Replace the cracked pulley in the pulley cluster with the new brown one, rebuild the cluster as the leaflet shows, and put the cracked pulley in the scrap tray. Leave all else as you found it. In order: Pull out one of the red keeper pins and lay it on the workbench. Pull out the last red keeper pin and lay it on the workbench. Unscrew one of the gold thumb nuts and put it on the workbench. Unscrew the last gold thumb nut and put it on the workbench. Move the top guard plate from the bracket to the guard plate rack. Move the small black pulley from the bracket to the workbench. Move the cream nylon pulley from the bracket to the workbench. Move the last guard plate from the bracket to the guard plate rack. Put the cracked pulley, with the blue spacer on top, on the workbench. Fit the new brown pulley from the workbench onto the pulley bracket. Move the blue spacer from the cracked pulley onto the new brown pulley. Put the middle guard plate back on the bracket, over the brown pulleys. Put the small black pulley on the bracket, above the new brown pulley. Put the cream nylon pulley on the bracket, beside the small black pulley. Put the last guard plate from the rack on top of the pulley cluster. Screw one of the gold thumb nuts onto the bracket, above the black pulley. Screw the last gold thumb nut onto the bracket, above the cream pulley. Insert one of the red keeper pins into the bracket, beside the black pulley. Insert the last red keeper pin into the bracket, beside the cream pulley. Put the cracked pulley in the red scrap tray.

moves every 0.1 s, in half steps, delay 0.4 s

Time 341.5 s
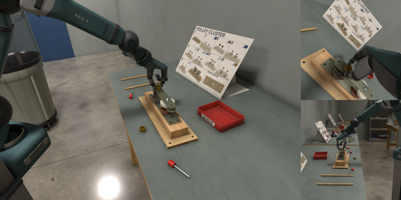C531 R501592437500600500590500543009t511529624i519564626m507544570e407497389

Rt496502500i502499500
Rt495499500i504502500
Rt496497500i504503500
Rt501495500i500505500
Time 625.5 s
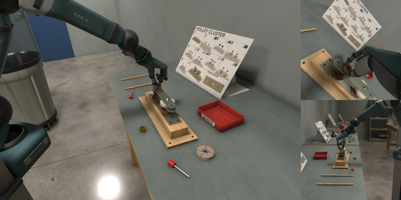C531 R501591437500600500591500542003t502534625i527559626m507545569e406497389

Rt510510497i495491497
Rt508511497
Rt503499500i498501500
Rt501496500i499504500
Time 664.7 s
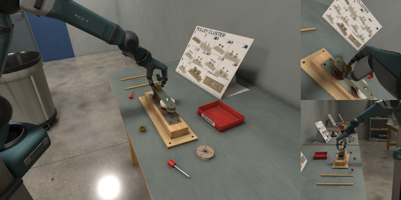C531 R501592437500600500591500542016t514526625i516568625m506545569e407497389

Rt511514498i493486496
Rt513509499
Ri494491497
Rt513508499
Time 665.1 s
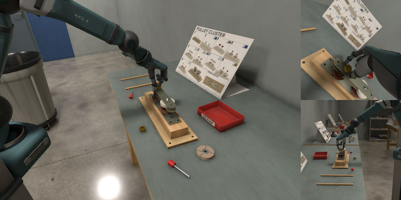C531 R501592437500600500591500542007t499532625i531562625m506545569e407497389

Rt513510498i494490496
Rt512511497i494490496
Rt513512496i494489495
Ri494489495
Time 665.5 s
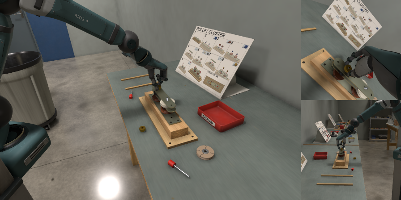C531 R501592437500600500591500542002t502534625i528558625m506545569e407497389

Rt511514495i495488495
Rt511515495
Rt507499500i497501500
Rt506497500i498504500
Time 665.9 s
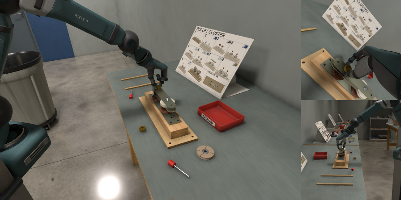C531 R502592437500600500591500542007t507531625i522562626m506545569e407497389

Rt506496500i499505500
Rt501497500i502503500
Rt493499500i508501500
Rt487504500i512496500
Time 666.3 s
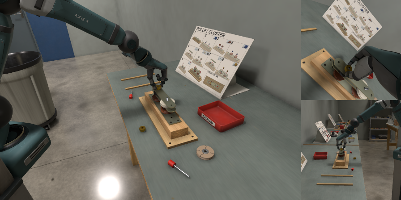C531 R501592438500600500591500542010t509529624i516564625m506545569e407497389

Rt486507500i513493500
Rt491508500i507492500
Rt500510499i500491498
Rt508513499i494487497
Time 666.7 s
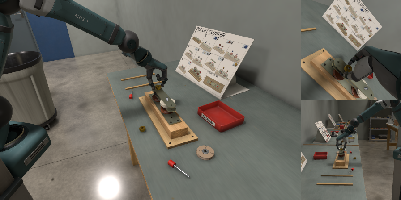C531 R501592437500600500591500542017t513525624i518568625m506545569e407497389

Rt511514498i493487496
Rt512508499i495490497
Rt512508499i495491497
Rt513508498i495491496
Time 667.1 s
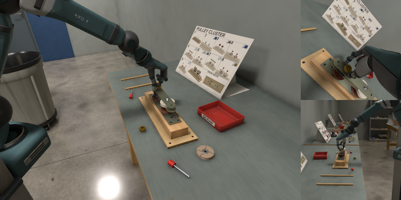C531 R501592437500600500591500542004t500533625i530560625m506545569e407497389

Rt513509498i493491496
Rt514510497
Rt516510497i494490495
Rt517511497i495490496
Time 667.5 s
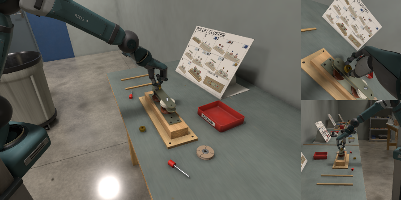C531 R501592437500600500591500542002t502535624i527558625m506545569e407497389

Rt517512497i495489496
hold
Rt512496501i497503500
Rt511493501i499506500
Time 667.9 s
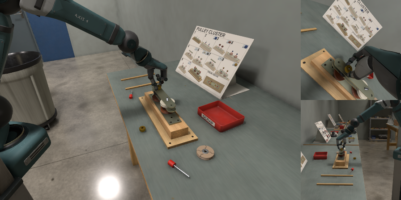C531 R501592438500600500590500543005t502533623i522560625m506545569e407497389

Rt509494501i500506500
Rt498498500i505503500
Rt490502500i511498500
Rt486506500i514494500
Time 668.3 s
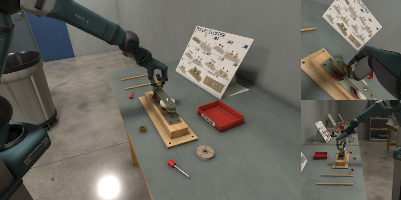C531 R502592437500600500591500542008t505531623i516563625m506545569e407497389

Rt489508500i511492500
Rt496509500i503492499
Rt506512499i496489497
Rt511514498i493486496
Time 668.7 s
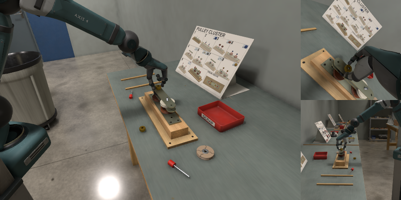C531 R501592437500600500591500542016t509525624i521568626m506545569e407497389

Rt512509499i494490497
Rt512508499
Ri494491496
Rt513509498i494491496
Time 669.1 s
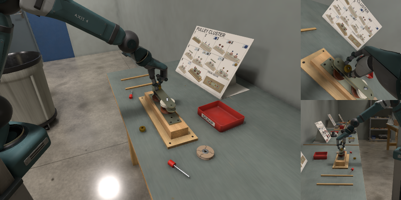C531 R501592437500600500591500542002t501535625i529558625m506545569e407497389

Rt514510497i494491495
Rt515510497i494490496
Rt516511497i494490496
Rt517512497
Ri496489496
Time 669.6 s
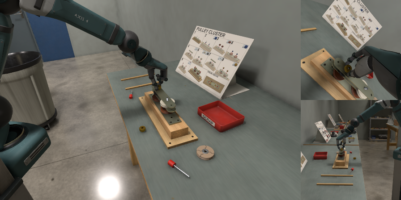C531 R501592437500600500591500542003t502534624i526559625m506545569e407497389

Rt514512497i498489496
Rt512504499i499496498
Rt511495501i499504500
Rt511493501i499506500
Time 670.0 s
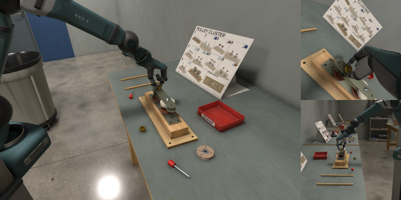C531 R501592438500600500590500543006t502532623i519561625m506545569e407497389

hold
Rt502498500
hold
hold
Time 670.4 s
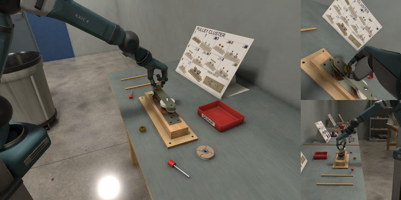C531 R502592437500600500591500542011t507529624i516564625m506545569e407497389

Rm500500501
Rm500499504
hold
Rt500498500i500502500m500499504
R500500500494490497500m500500502
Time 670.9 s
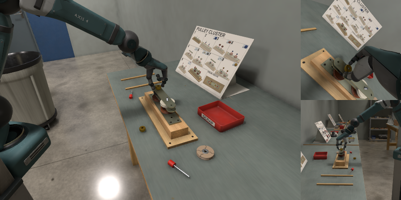C531 R501592437500600500591500542017t515525624i515569625m506545569e407497389

R499502503487480493500
R497502504483474491500
R497500502485474490500
R498500501489482492500
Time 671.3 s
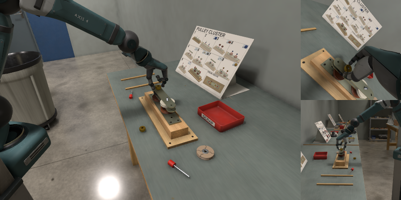C531 R501592437500600500590500543018t515524624i515570625m506543573e407497389

hold
R500500500
hold
hold
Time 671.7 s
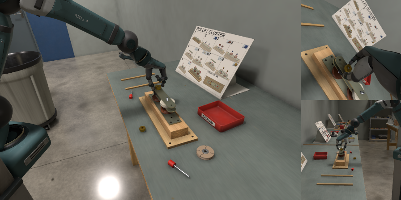C531 R501592437508599490582500558020t515523624i516571625m506544574e406497389

hold
Rt500505500i499496500
R500498500
Rt500505500i500496500
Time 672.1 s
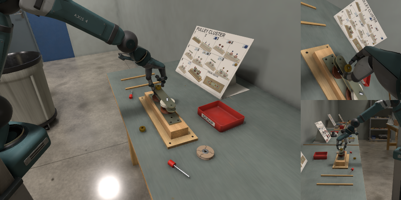C531 R501592437509599489581500559020t515523624i516571625m506544574e406497389

Rt500504500i500495500
Rt500504500
Rt500501500i500501500
Rt501513496i502487496m500500499
Rt503526490i505474490m500500497
